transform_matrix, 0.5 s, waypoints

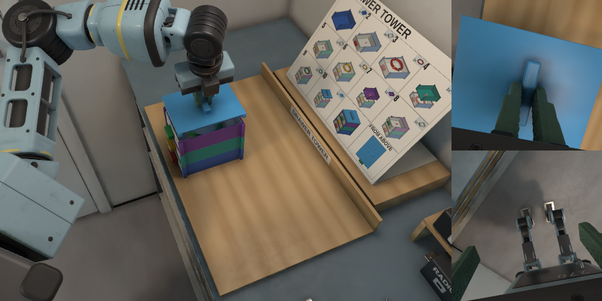R 363 32 1188, 0 0 -100, 0 -100 0, 110. L 261 633 1036, -12 17 -98, 80 60 1, 13. Camera 466 34 1644, -15 61 -78, 97 25 0
right matrix: 1.000 0.001 0.002 0.363 0.001 -1.000 0.001 0.032 0.002 -0.001 -1.000 1.188; gripper: 0.110
left matrix: -0.587 0.800 -0.122 0.261 0.781 0.600 0.173 0.633 0.212 0.007 -0.977 1.036; gripper: 0.013

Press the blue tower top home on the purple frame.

right matrix: 1.000 0.000 0.001 0.364 0.000 -1.000 0.000 0.033 0.001 0.000 -1.000 1.188
left matrix: -0.586 0.801 -0.124 0.260 0.782 0.599 0.170 0.632 0.210 0.003 -0.978 1.024; gripper: 0.000
